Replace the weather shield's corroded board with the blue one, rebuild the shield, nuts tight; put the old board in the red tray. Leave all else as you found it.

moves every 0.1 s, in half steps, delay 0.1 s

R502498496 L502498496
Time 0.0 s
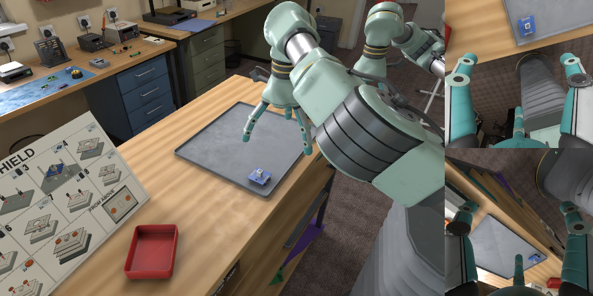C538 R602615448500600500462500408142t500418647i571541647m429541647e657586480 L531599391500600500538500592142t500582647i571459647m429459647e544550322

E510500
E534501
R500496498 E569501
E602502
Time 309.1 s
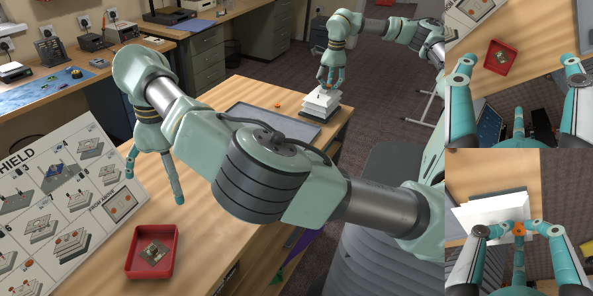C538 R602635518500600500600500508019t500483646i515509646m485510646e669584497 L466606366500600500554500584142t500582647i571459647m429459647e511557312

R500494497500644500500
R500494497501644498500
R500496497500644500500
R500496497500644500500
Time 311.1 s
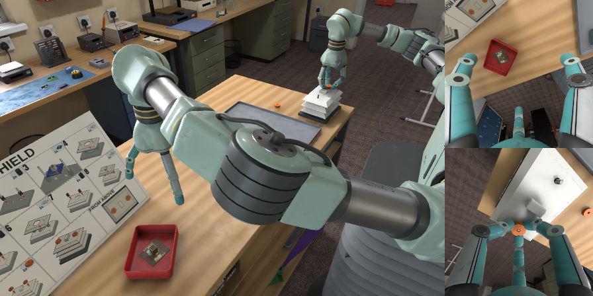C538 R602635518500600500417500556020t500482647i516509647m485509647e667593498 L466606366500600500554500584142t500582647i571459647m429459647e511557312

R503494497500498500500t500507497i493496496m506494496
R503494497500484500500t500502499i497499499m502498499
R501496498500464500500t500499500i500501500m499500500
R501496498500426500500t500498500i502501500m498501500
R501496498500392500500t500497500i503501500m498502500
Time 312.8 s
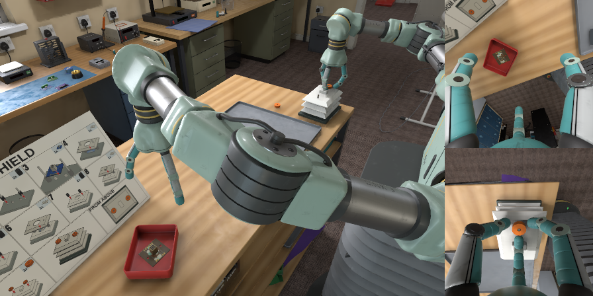C538 R601635518500600500545500411033t500475647i522513647m479512647e669587498 L466606366500600500554500584142t500582647i571459647m429459647e511557312

R503498497500360500500e496480499
R500498497500360500500
R500496497500360500500
R500496497500358500500
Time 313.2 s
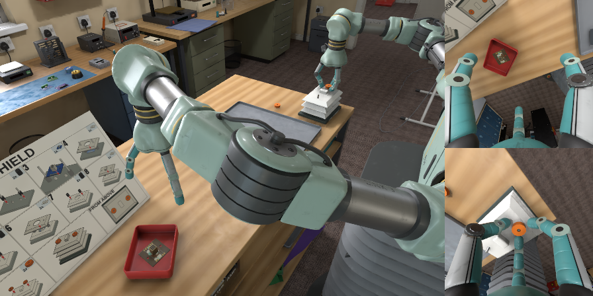C538 R602635518500600500597500476034t500475646i522513647m478513647e669584497 L466606366500600500554500584142t500582647i571459647m429459647e511557312

R501496498502360501500
R503498497502360501500
R503496497500360500500
R503496497500358500500
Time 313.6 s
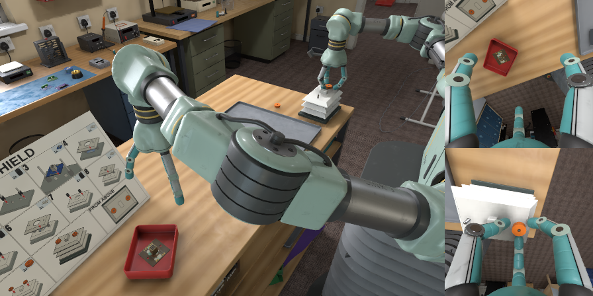C538 R602635518500600500581500558034t500475646i522513647m478513647e669582497 L466606366500600500554500584142t500582647i571459647m429459647e511557312

R498496499500358500500
R501496498500360500500
R501498498500360500500
R501496498500368500500
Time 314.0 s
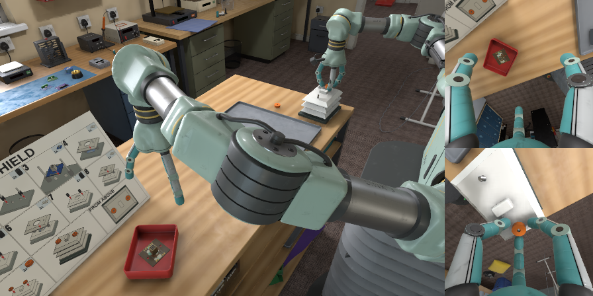C538 R602635518500600500509500600034t500475646i522513647m478513647e669581497 L466606366500600500554500584142t500582647i571459647m429459647e511557312

R500498497500406500500
R501496496
hold
R503496497500498500500
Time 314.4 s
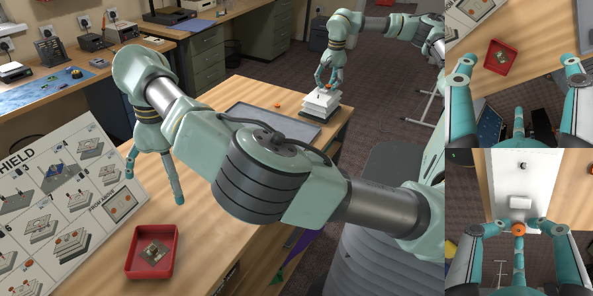C538 R602635518500600500458500591034t500475646i522513647m478513647e669580497 L466606366500600500554500584142t500582647i571459647m429459647e511557312

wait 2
R500496497500502500500t500504500i496497500m504498500
R500496497500504500500t500505500i495497500m504497500
R500496497500506500500t500505500i495497500m504497500
R501498498500506500500t500505500i495497500m505497500
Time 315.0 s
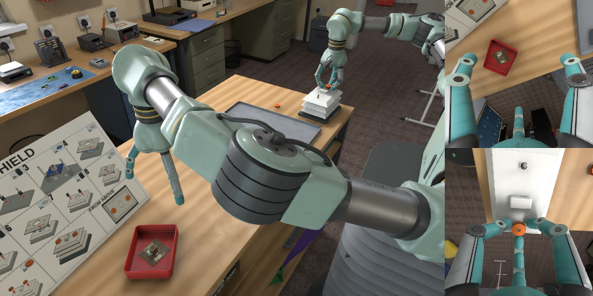C538 R602635518500600500459500591027t500479647i518511647m481511647e669580497 L466606366500600500554500584142t500582647i571459647m429459647e511557312

R501498498500508500500t500505500i495497500m505497500
R501496498500516500500t500499500i499499500m505497500
R500496497500556500500t500504498i494497497m505498498
R501498496500598500500t500510495i487493492m511493493
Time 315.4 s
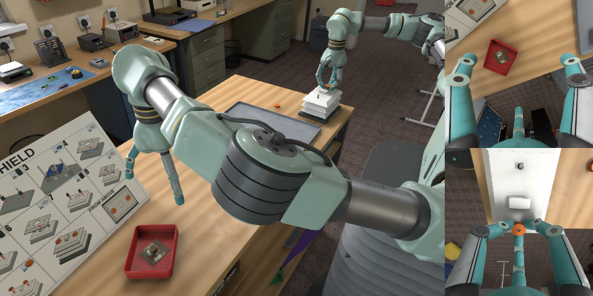C538 R602635518500600499464500593022t500481647i516509648m484509648e669580497 L466606366500600500554500584142t500582647i571459647m429459647e511557312

R501498496500630500500t500512494i484493491m513491491
R503498497501640498500t500511495i484493491m514490491
R503496497501642498500t500512495i483492491m516489491
R503496497500642500500t500513494i481492489m517488489e493502502
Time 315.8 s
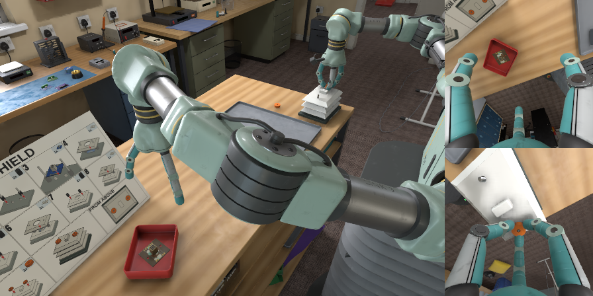C538 R602635518500600500540500592019t500483646i515507646m485510646e669582497 L466606366500600500554500584142t500582647i571459647m429459647e511557312

R503496497502642501500t500514494i480491489m518487489
R503496497502642501500i480492489
R503496497500642500500
R501496496500642500500
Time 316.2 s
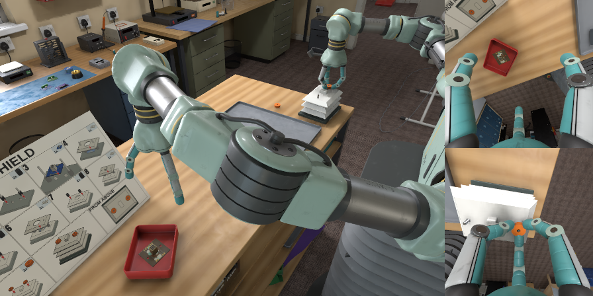C538 R602635518500600500596500529019t500483646i515507646m485509646e669583497 L466606366500600500554500584142t500582647i571459647m429459647e511556312

R501496496500644500500
R501494496501644498500
R501494496500642500500
R500494497500642500500
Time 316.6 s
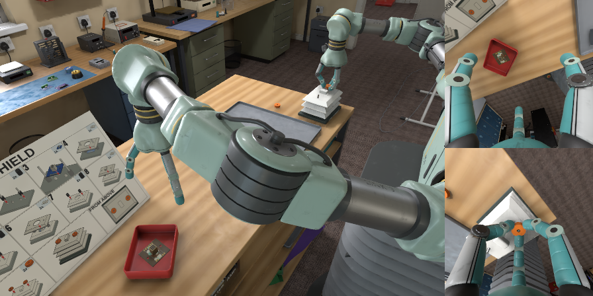C538 R602635518500600500583500445019t500483646i515507646m485509646e669585498 L466606366500600500554500584142t500582647i571459647m429459647e511556312

R500494497500642500500
R498494496500642500500t500509495i485497493m512489492
R498496496500642500500t500509496
R498496496500642500500i483496492m513488491
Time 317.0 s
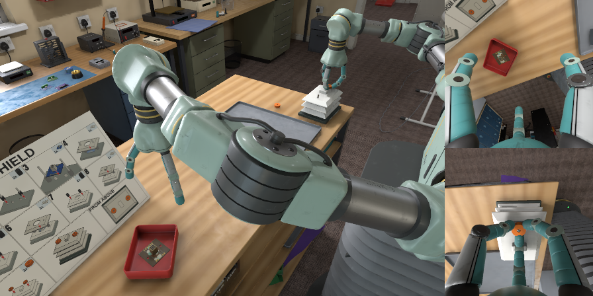C538 R602635518500600500522500403019t500483646i515508646m485510646e669587498 L466606366500600500554500584142t500582647i571459647m429459647e511556312

R500496497500642500500t500511495i481495491m515487491
R500496497500642500500t500513494i479494490m517486489
R498496499500644500500t500514493i478494489
R498496499500644500500m516485488e487506502
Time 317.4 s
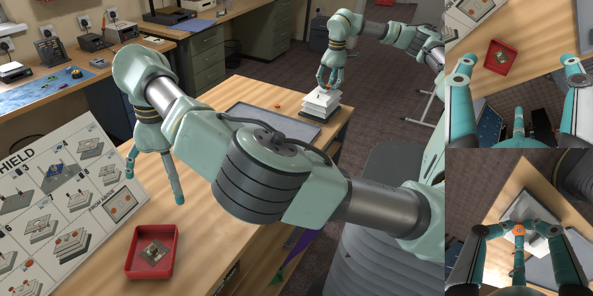C538 R602635518500600500432500427019t500483646i516507647m486510646e668590498 L466606366500600500554500584142t500582647i571459647m429459647e511557312

R501494498500644500500i477495488m515484489
R501494498500642500500
R501494496500644500500m511482490
R500494497500636500500i477495488m510480490
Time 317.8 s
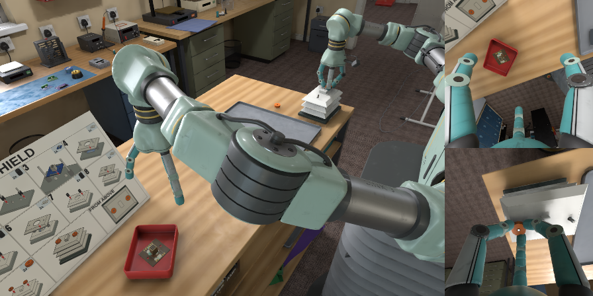C538 R602635518500600500400500504019t500482646i516507647m489513645e668592498 L466606366500600500554500584142t500582647i571459647m429459647e511557312

R501494496500596500500
R501494496500550500500i477496489m509478490
hold
Rt501516492i480499490m509475489
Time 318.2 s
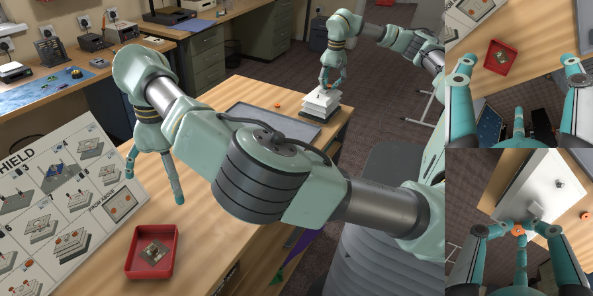C538 R601635518500600499416501554018t500482646i513505646m488514646e667593498 L466606366500600500554500584142t500582647i571459647m429459647e511557312

hold
Rt500512494i488497494m510483491
R504494501502498501500t500504498i495500498m503494498
Rt500499500i501500500m499500500
Rt500498500i501501500m498501500
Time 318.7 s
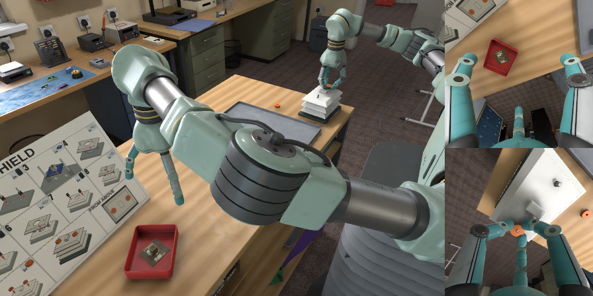C538 R601635518500600499416500554019t500481646i514505646m488514646e667593498 L466606366500600500554500584142t500582647i571459647m429459647e511557312

R504490501t500497500i501502500m496501500
R500472500501496498500t500496500i502502499m496501500
R494456500501484498500t500494500i506506499m493500500
R473456501500452500500t500497500i506507499m493499500
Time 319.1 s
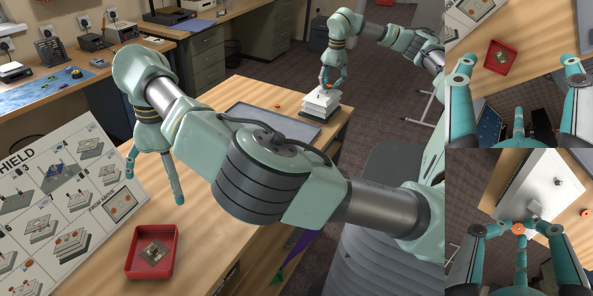C538 R602633519500600500415500553027t500477647i517507646m484516646e666591498 L466606366500600500554500584142t500582647i571459647m429459647e511557312

R453470502500418500500t500498500i505505501m495498501
R438486502500396500500i502502501m497498500
R432494502500390500500
R433496501500388500500m499499500
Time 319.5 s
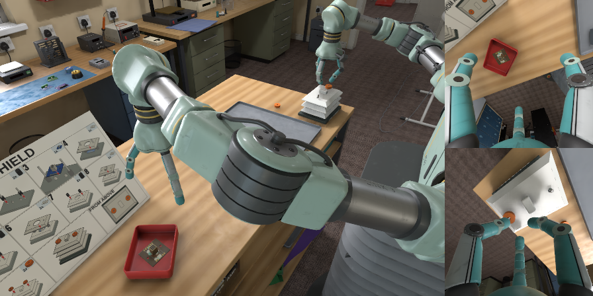C538 R593628519500600500400500508036t500474647i523513646m478514647e657587499 L466606366500600500554500584142t500582647i571459647m429459647e511557312

R435496502502388501500
R436496503502388501500
R436500503502388501500
R434508504500388500500
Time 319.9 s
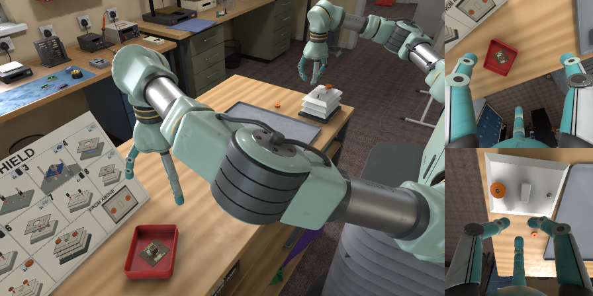C538 R581628520500600500418500443036t500474647i523513647m478513647e646583499 L466606366500600500554500584142t500582647i571459647m429459647e511557312

R434516504502388501500
R432526505502388501500
R435534505502388501500
R435546505502388501500
